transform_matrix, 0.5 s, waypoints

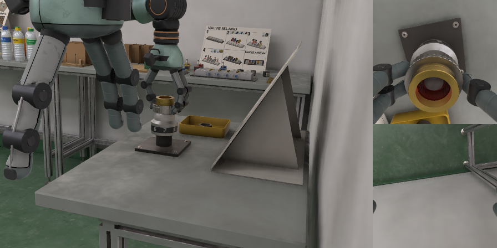R 545 -237 1064, 0 0 -100, 0 100 0, 126, tips 0 -75 146, 12 74 147, -12 74 147. L 354 328 958, 1 0 -100, -99 13 -1, 50, tips 0 34 145, 12 -34 146, -12 -33 146. Base. Camera 761 -515 1170, -37 89 -27, 92 39 4
right matrix: -1.000 0.000 -0.002 0.545 0.000 1.000 -0.002 -0.237 0.002 -0.002 -1.000 1.064; gripper: 0.126; thumb: 0.000 -0.075 0.146; index: 0.012 0.074 0.147; middle: -0.012 0.074 0.147
left matrix: -0.133 -0.991 0.005 0.354 -0.991 0.133 0.000 0.328 -0.001 -0.005 -1.000 0.958; gripper: 0.050; thumb: 0.000 0.034 0.145; index: 0.012 -0.034 0.146; middle: -0.012 -0.033 0.146
base: 0.000 0.000 0.000

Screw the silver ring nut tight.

right matrix: -1.000 0.000 -0.001 0.545 0.000 1.000 -0.001 -0.237 0.001 -0.001 -1.000 1.063
left matrix: -0.260 -0.966 0.005 0.354 -0.966 0.260 -0.002 0.328 0.001 -0.005 -1.000 0.957; gripper: 0.035; thumb: 0.000 -0.002 0.131; index: 0.012 -0.005 0.138; middle: -0.012 -0.005 0.138
